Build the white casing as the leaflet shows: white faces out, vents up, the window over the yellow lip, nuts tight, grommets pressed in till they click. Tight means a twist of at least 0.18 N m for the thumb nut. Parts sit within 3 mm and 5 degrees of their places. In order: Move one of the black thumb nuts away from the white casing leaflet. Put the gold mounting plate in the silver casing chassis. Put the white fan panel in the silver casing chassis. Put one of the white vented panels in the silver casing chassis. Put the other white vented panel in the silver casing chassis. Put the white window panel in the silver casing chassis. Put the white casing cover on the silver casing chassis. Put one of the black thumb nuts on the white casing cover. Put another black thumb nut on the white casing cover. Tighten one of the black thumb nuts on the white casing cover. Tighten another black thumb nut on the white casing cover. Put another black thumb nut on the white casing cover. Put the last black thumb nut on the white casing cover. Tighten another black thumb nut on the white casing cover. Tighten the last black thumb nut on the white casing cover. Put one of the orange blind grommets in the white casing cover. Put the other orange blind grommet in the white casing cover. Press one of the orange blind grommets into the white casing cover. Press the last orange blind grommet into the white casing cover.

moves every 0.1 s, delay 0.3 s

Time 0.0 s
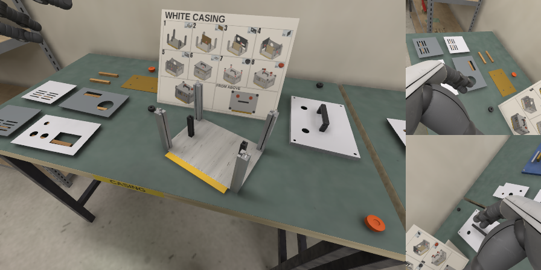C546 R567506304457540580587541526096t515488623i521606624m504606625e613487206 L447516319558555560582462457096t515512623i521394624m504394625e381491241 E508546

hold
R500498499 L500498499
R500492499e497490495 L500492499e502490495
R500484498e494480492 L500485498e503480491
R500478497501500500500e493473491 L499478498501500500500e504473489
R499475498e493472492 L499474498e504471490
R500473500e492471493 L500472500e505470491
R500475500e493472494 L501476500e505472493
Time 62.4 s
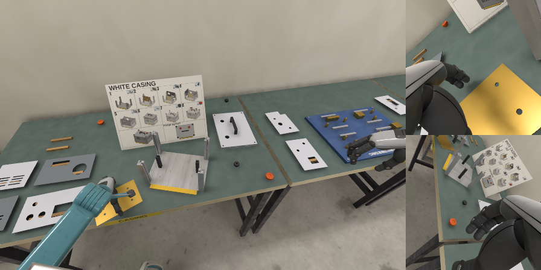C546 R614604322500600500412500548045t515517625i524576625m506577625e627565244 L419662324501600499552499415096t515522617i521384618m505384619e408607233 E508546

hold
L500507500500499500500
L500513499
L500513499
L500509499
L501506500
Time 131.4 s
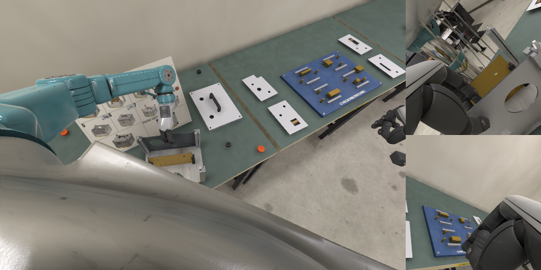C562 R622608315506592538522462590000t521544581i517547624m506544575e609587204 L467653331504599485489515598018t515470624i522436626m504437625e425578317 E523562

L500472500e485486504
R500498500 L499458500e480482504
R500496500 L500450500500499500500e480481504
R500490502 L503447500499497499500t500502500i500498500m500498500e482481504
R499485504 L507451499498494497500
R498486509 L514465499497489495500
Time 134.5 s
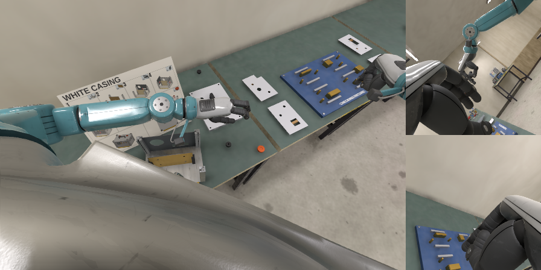C562 R615597347506593538522462590000t521544581i517547624m506544575e604586238 L528611325570568519430572501032t515477624i522430625m504429625e407584301 E523562

R498498509 L517498497498488495500e519516495
R499499506 L511499498498492497500
L505499500499495498500
L502499500
hold
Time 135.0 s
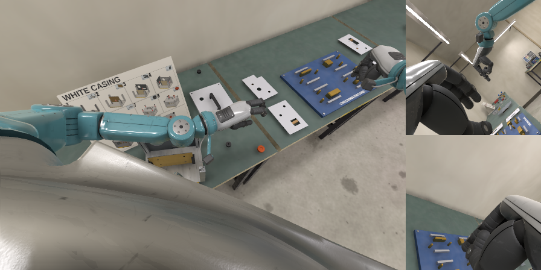C562 R613596353506593538522462590000t521544581i517547624m506544575e602584245 L538609323571562534442579479032t515477624i522430625m504429625e417588304 E523562

R500500500
hold
B500501503
B499503509
B498506517
B498508523
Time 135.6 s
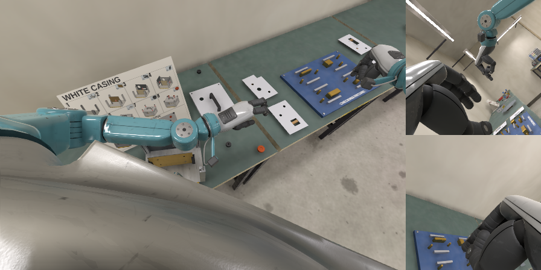C562 R613596354506592538522462590000t521544581i517547624m506544575e602584245 L539609323571561536444579477032t515477624i522430625m504429625e419590303 E523562

B497510530
B496511536
B496513542
B495516547
B494518553
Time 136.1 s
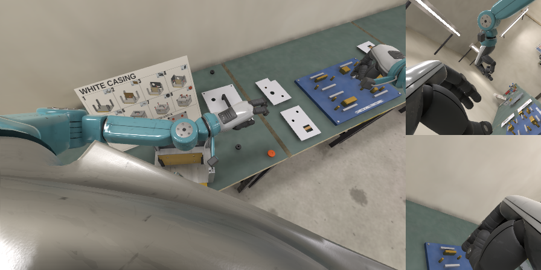C562 R613596354506592538522462590000t521544581i517547624m506544575e603584244 L539609323571561536443579477032t515477624i522430625m504429625e421590304 E523562

B494519558
B493520563
B493522567
B492523571
B492524575
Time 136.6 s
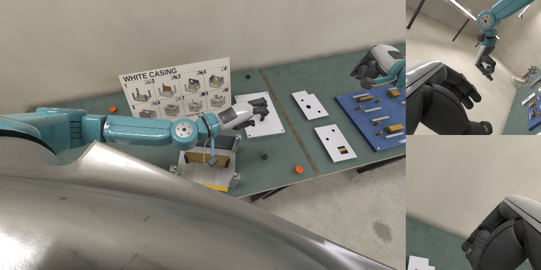C562 R613596354506593538522462590000t521544581i517547624m506544575e604584243 L539609323571561536444579477032t515477624i522430625m504429625e422590305 E523562

B491525578
B491526580
B490526582
B490527584
B490527584
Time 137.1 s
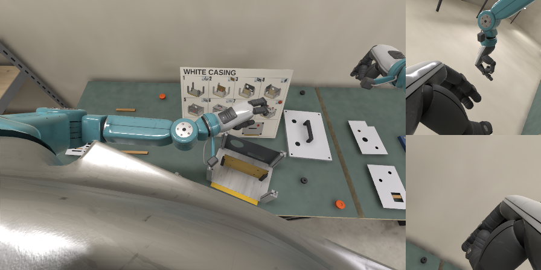C562 R613596354506593537522462590000t521544581i517547624m506544575e604584242 L539609323571561535443579477032t515477624i522430625m504429625e423589305 E523562

B491527584
B491527584
B491527584
B490527582
B490526580
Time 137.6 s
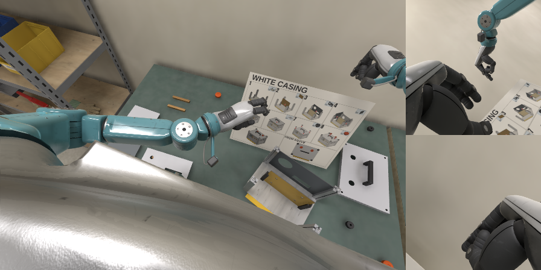C562 R613596354506593537522462590000t521544581i517547624m506544575e604584242 L539609323571561535443579477032t515477624i522430625m504429625e423590305 E523562

B491525578
B492524575
B492523572
B493522568
B493520563
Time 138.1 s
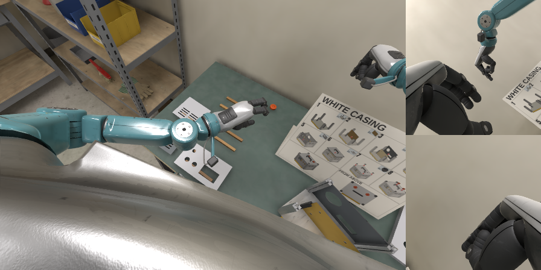C562 R613596354506593537522462590000t521544581i517547624m506544575e604584242 L539609323571561535444579477032t515477624i522430625m504429625e423590305 E523562

B494519558
B494517554
B495516549
B496514542
B497512536
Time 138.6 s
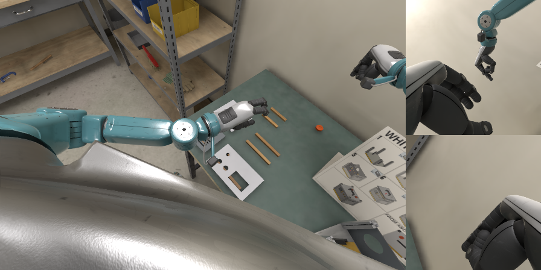C562 R613596354506593537522462590000t521544581i517547624m506544575e604584243 L539609323571561535444579477032t515477624i522430625m504429625e422590305 E523562

B497510530
B497508524
B498505517
B499503510
hold
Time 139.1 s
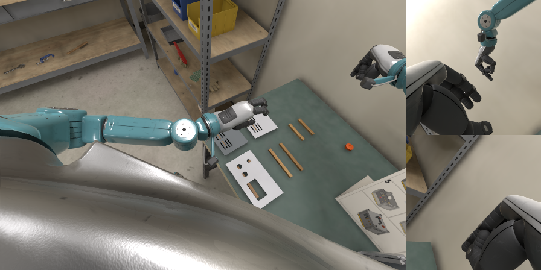C562 R613596354506593537522462590000t521544581i517547624m506544575e603584244 L539609323571561535444579477032t515477624i522430625m504429625e420590304 E523562

hold
hold
hold
hold
L500501500
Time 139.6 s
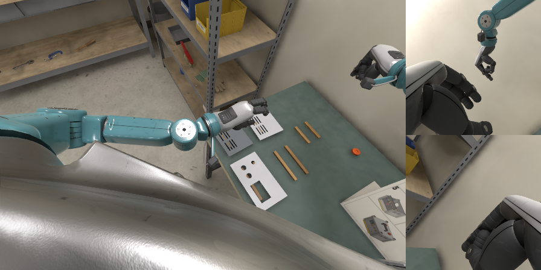C562 R613596354506592538522462590000t521544581i517547624m506544575e602584245 L539609323571561536443579477032t515477624i522430625m504429625e419590303 E523562

R500504500e499505500 L500504500e500503502
R500511500e499512501 L500510500e500508504
R500518500e499519501 L500517500e500514505
R500522501e499523501 L500522501e501519504
R500527500e498526500 L500528501e501522501
R500527500e498525500 L500527500e501523500
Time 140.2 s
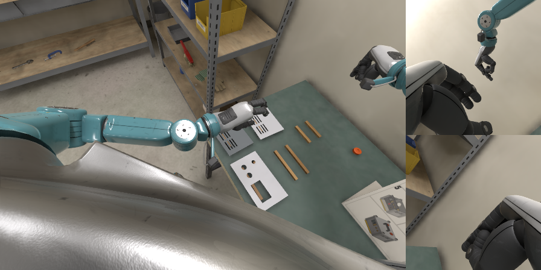C562 R613596353506592538522462590000t521544581i517547624m506544575e602583245 L539609323571561536444579477032t515477624i522430625m504429625e419588304 E523562

R500524500e499523500 L500523499e500521501
R500520500e500521501 L500519500e500519503
R500520500e500521501 L500520500e500519503
R500519500e501521501 L500519500e500520503
R500521500e501523501 L500521500e500521502
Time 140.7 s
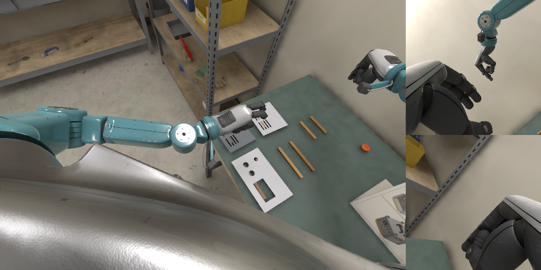C562 R613598352506592538522462590000t521544581i517547624m506544575e601585244 L539611322571561536444579477032t515477624i522430625m504429625e419588303 E523562

R501521500e501523501 L500521500e500521503
R500522500e500523501 L500522500e500521502
R500519500e501522501 L500519501e500520503
R500520500e501523502 L500520500e500521503
R500520500e501524502 L500520500e500521503
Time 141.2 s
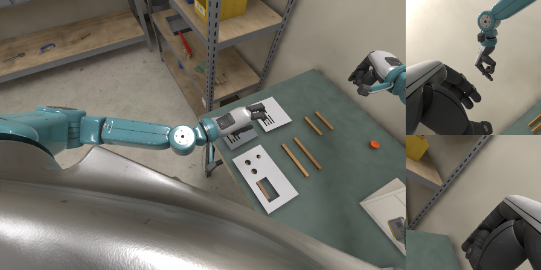C562 R612598351506592538522462590000t521544581i517547624m506544575e600585243 L538611320571561536444579477032t515477624i522430625m504429625e419588303 E523562

R500517500e501523502 L500517500e500520504
R500510500e502517503 L500510500e499515505
R500503500e501508502
hold
hold
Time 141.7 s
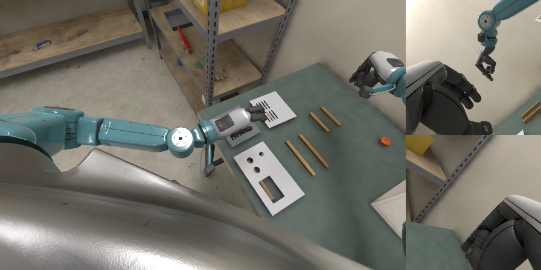C562 R611597348506592538522462590000t521544581i517547624m506544575e600586241 L537609318571561536443579477032t515477624i522430625m504429625e418587302 E523562

hold
hold
R493510504 L503506508
R485520507499501500500 L507511516499500500500
R478530511498502500500 L510516524
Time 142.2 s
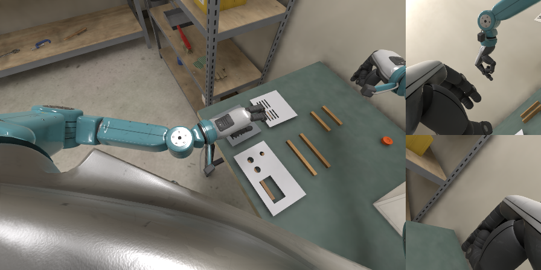C562 R611595348506592538522462590000t521544581i517547624m506544575e600587241 L537608318571561536444579477032t515477624i522430625m504429625e417588303 E523562

R475536514498502500500 L512519528499500501500
R472538515498502499500 L513520530498500501500
R471538515497502499500 L514520531498500501500
R471538514497502500500e483503511 L513521531498500501500
R471538514498502500500e491498511 L513521531
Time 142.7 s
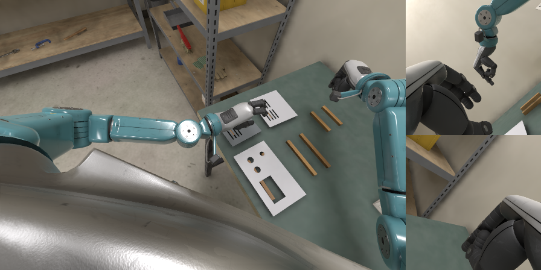C562 R602609353507593535524464590000t521544581i517547624m506544575e593591244 L542616329571562535443579476032t515477624i522430625m504429625e422590304 E523562

R474536514499502499500e488498512 L512519530499500501500
R477532513499502500500 L511517526
R481525509498501500500 L508513520499500500500
R487517506 L506509513
R494508503 L503505507
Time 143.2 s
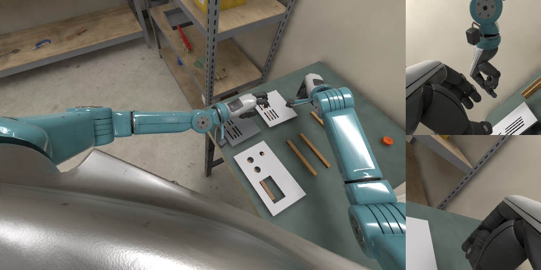C562 R587628361509595531527468591000t521544581i517547624m506544575e583592250 L549626344570564533442577474032t515477624i522430625m504429625e434591306 E523562

hold
R500500500
L500500500
R500502500
R500510500
R499518501
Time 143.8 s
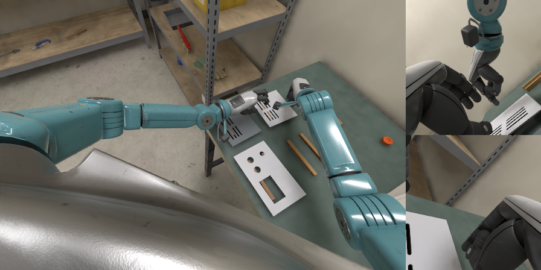C562 R582634363509595529528469591000t521544581i517547624m506544575e577592254 L551629349570564532442577474032t515477624i522430625m504429625e440589310 E523562

R499518501
R500513501
R501508500
Ri500502501
R500501500
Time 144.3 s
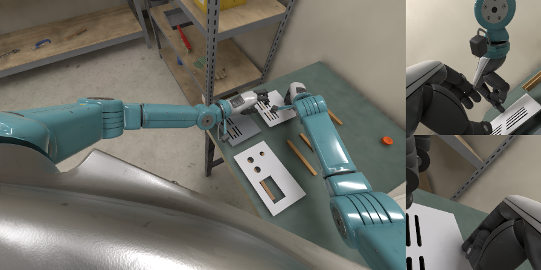C562 R582640363509595529528469591000t521544581i517547624m506544575e575592255 L551629349570564532442577474032t515477624i522430625m504429625e440589310 E523562

hold
hold
L508506503499499500500
L515512506t500498500i500501500m500502500
Ri499500500 L518512507500499500500t500496500i500503500m500504500
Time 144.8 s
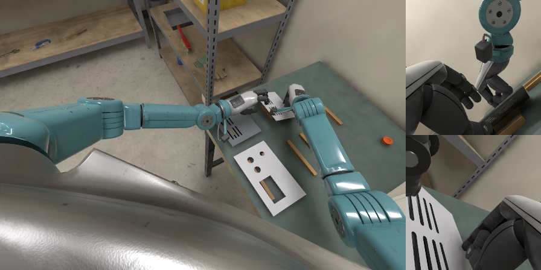C562 R582642363509595529528469591000t521544581i517548625m506544575e575592255 L551629349570564532442577474032t515477624i522430625m504429625e440589310 E523562

L515509507
L508504504t500498500i499500500m501500500
Lt500494499i499503500m500501500
L500500501t500501500i500499500m500501500
Ri500499500 Lt500496499i500503499m500502499
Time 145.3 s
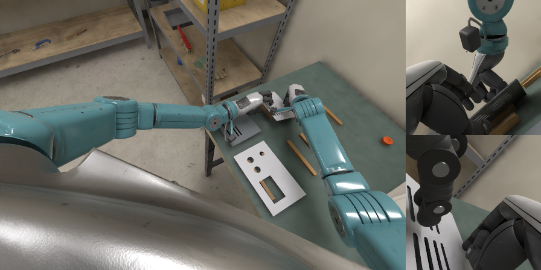C562 R582642363509595529528469591000t521544581i517549625m506544575e575592255 L557634352570564533442577472026t515474624i522432625m504433625e450588310 E523562

Lt500502500i500501500m500501500
Lt500498500
Lt500499501i500501501m500504501
Ri500499500 Li500503501
Lt500497500i500504500m500505500
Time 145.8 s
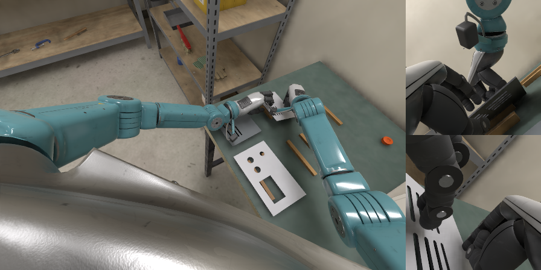C562 R582642363509595529528469591000t521544581i517548625m506544575e575592255 L558634352570564533442577472022t515471623i521434625m504434625e451588310 E523562

Lt500496500i500506500m500506500
Ri500499500 Li500506500m500506500
Lt499497500i500505500m500505500
Lt499496500i500506500m500506500
Li500506500m500506500
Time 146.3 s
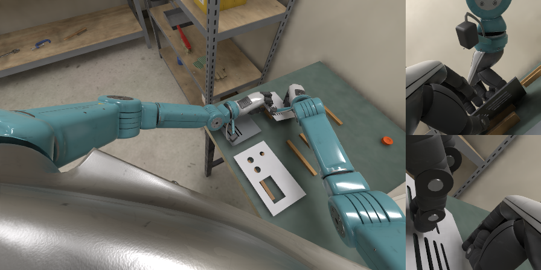C562 R582642363509595529528469591000t521544581i517548624m506544575e575592255 L558634352570564533442577472012t516467624i521439626m504441626e451588310 E523562

Lt500496500i500506499
Lt500496500i500505499m500501499
Lt501496499m500502499
Lt501491497i500505498m500504498
Lt502486495i499509496m500506497
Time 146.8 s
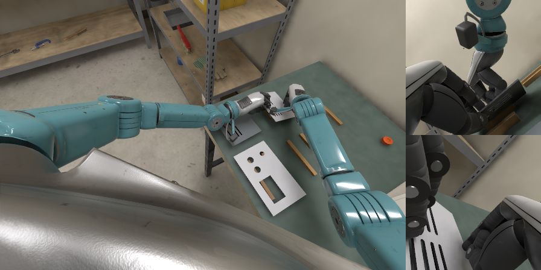C562 R582642363509595529528469591000t521544581i517548625m506544575e575592255 L558634352570564533442577472001t515463625i521448625m504447626e451588310 E523562

Ri500498499
R500499499 Lt501486495i499509496m501507497
R498489493i500497499 L500499500
R495477485i499500500 L500498500
R493465477i500500501e517509477 L500495500500500501500
R491460471e523505476 L501493500500501502500
R489461466e515508474 L503488502499504503500
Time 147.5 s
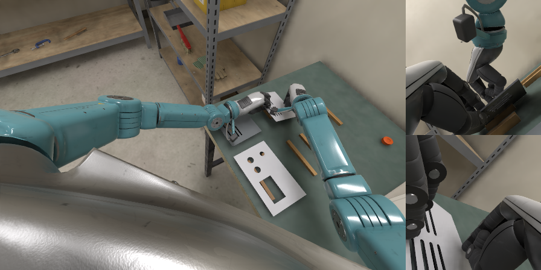C562 R582639361509595529528469591000t521544581i517547624m506544575e576593253 L558634352570564533442577472000t515462624i521449625m505449626e451588310 E523562

R488464461i500501500 L506483504498506504500
R488467458 L508479505498508505500
R489468456 L509476503497509506500
R493470454i500502501 L509468502497511508500
R498472453i500502501 L509460499498513509500
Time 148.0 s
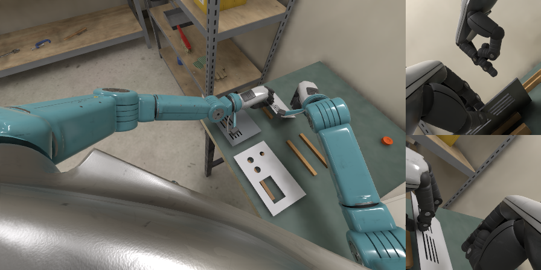C562 R576619344509595530528469591000t521544581i518546624m506544575e583598240 L560628353568568528437574475000t515462624i521449625m505449625e450585313 E523562

R502476455 L509455496498513510500
R505479458i499501500 L508455495498513510500
R505484467 L505463496498510508500
R504489477 L502474499498507506500
R501494488 L501488498
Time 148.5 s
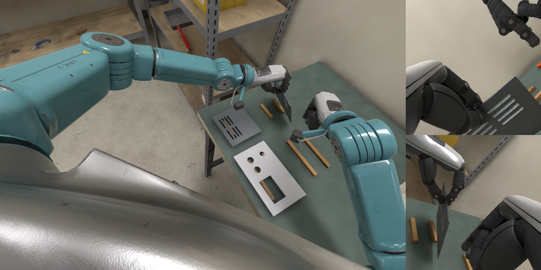C562 R574605320509595530528469591000t521544581i518547624m506544575e588601225 L564609352561578511423562487000t515461624i521449625m505449626e452563327 E523562

Ri500502501 L502495499500502501500
hold
hold
hold
R501500501
